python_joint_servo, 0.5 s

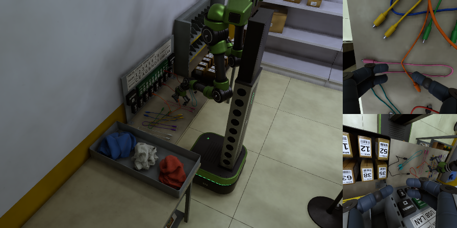R joints 38 -16 142 -1 -108 -137, 301 -322 314, 10 46 -88, -24 87 43, 24, tips 0 -21 129, 12 20 131, -12 20 131. L joints -26 -25 103 -22 -45 -142, 325 130 54, -3 -2 -100, 100 1 -3, 44, tips 0 31 130, 12 -29 131, -12 -30 131. Torso joints 760. Base. Camera -429 1687 1490, 35 -66 -67, -88 -48 1
right.servo_j([0.667, -0.283, 2.481, -0.021, -1.886, -2.396])
right.gripper.move(0.024)
right.move_thumb(0.000, -0.021, 0.129)
right.move_index(0.012, 0.020, 0.131)
right.move_middle(-0.012, 0.020, 0.131)
left.servo_j([-0.453, -0.441, 1.805, -0.387, -0.788, -2.474])
left.gripper.move(0.044)
left.move_thumb(0.000, 0.031, 0.130)
left.move_index(0.012, -0.029, 0.131)
left.move_middle(-0.012, -0.030, 0.131)
torso.move(0.760)
base.move(0.000, 0.000, 0.000)

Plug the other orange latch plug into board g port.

right.servo_j([0.551, -0.350, 2.458, 0.012, -1.870, -2.182])
right.gripper.move(0.013)
right.move_thumb(0.000, -0.013, 0.127)
right.move_index(0.012, 0.013, 0.129)
right.move_middle(-0.012, 0.014, 0.129)
left.servo_j([-0.196, -0.510, 2.118, -0.278, -1.083, -2.477])
left.gripper.move(0.025)
left.move_thumb(0.000, 0.020, 0.129)
left.move_index(0.012, -0.022, 0.130)
left.move_middle(-0.012, -0.020, 0.131)
